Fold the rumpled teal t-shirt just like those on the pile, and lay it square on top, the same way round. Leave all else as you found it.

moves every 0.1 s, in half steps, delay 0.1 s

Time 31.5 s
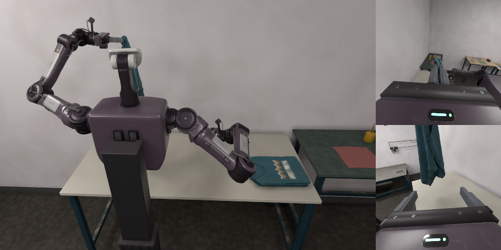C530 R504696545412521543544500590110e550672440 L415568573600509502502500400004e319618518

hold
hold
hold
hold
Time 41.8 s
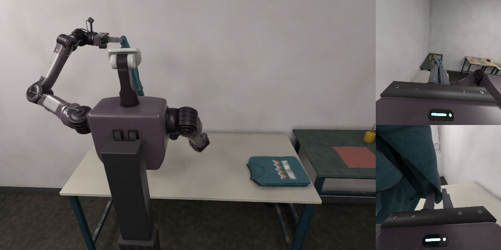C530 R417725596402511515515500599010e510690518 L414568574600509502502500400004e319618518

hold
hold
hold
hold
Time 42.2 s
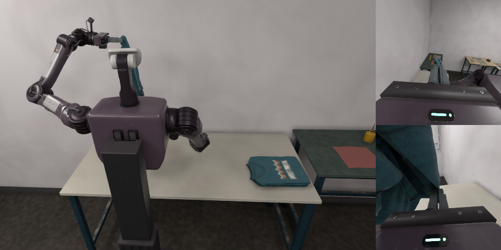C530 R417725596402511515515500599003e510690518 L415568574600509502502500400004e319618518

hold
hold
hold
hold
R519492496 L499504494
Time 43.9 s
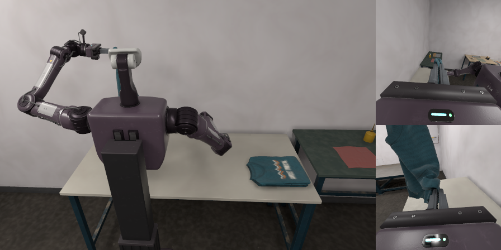C530 R457706588404521516516499599003e539685503 L400582572600508502502500400004e312626506

R558456481499498494500 L473524493501500502500
R556452482498498492500 L474524494499500503500
R555450483498500492500 L475524493
R554450481500500493500e540462489 L476524495501502502500
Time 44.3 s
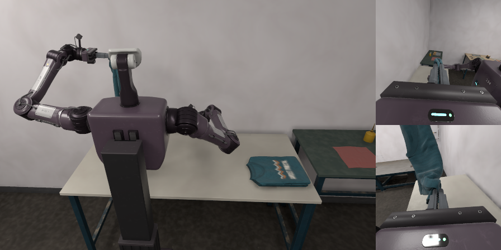C530 R468697585405527516516500599003e546680500 L395587572600510502502500400004e310628502

R552450477500500493500e541456488 L475524493
R552448477498500492500e540450486 L478522494
R551448476498498492500e537450488 L478522494499500503500
R551448476499498494500e533450486 L478524494
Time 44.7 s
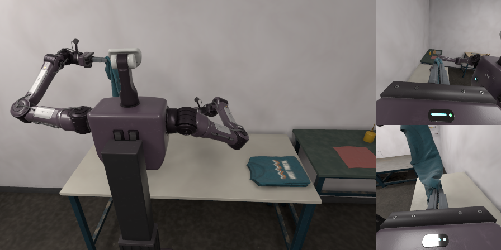C530 R481685580407534515516500599003e557668495 L389593571599511501501500400003e309629497

R548446475499500494500e533446481 L478526494
R546444476500500491500e528448484 L476528495
R544442477500500491500e523448484 L475526493
R542440476499500494500e522446485 L475524496501500502500
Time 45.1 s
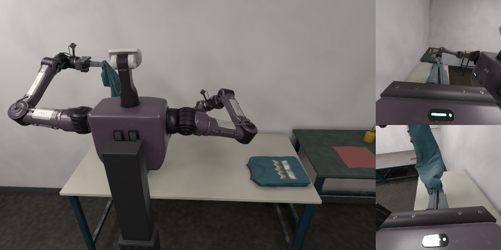C530 R490675576409539515516499599003e562659491 L384599571599511501501500400003e308630493

R541438474499498494500e519442485 L476524498
R539436475498498492500e514444488 L478526499499500503500
R540434477500500491500e512450493 L479528500
R535434477500500491500e507456496 L480526498499502503500
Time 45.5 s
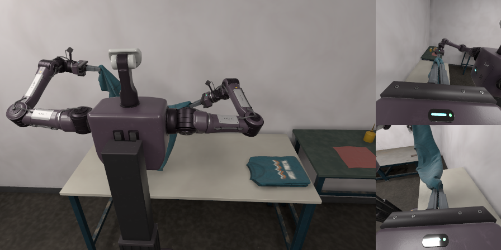C530 R500659571412545515516499599003e568643485 L378606571599513502502500400003e308630491

R531436478498500492500e505462504 L481526495
R528444480499500494500e502474508 L484524496502500503500
R522450483500498496500e500480516 L487520498
R519454485500498496500e500472512 L492518498499500503500
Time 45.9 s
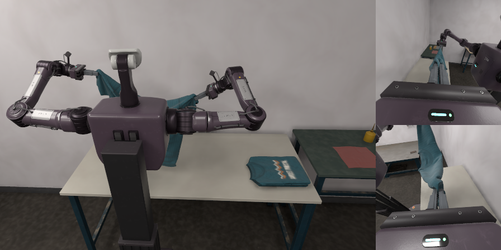C530 R507646567414550514516499599003e568636485 L374611572599515502502501400003e308630492

R514462488500500496500e500468504 L494516497
R510468490500500496500e500466500 L493512495e501500506
R509472488e500466500 L493510495e500506509
R512464489501500497500e498464497 L494510497
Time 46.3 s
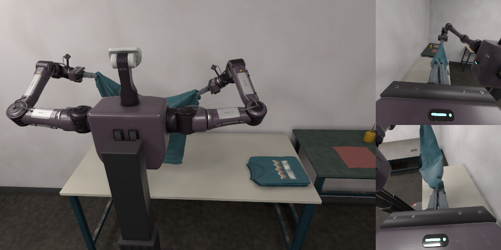C530 R509641565416552513516500599003e569631485 L372614572599516502502500400003e308629491

R510464490500500496500e496458498 L494510497501502502500
R510470490e495460499 L494512497
R511468491498500497500e497462495 L494510497501500502500
R512468489500500496500e493454495 L495510496
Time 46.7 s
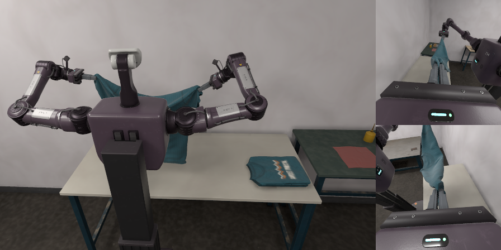C530 R511634564417554513516500599003e568623483 L370617572599516501501500400003e308630493

R511468487e492454493 L495512496
R511466487501500497500e490454494 L493512495
R512466489500500496500e488452495 L493510495499500503500
R508472491e489460497 L494508497
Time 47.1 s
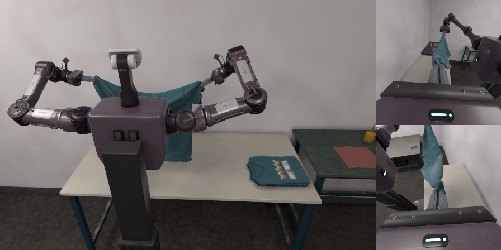C530 R514627562419556513516500599003e567615481 L368619572599517501501500400003e308630493

R503486494
hold
hold
hold
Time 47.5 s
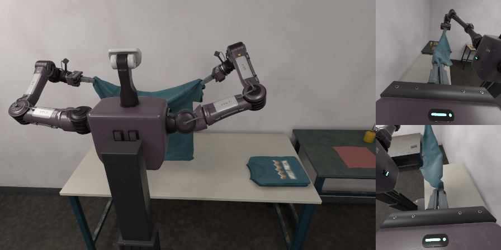C530 R514624561419557513516500599003e566610480 L368620572598518501501500400003e309629495

hold
hold
hold
hold
hold
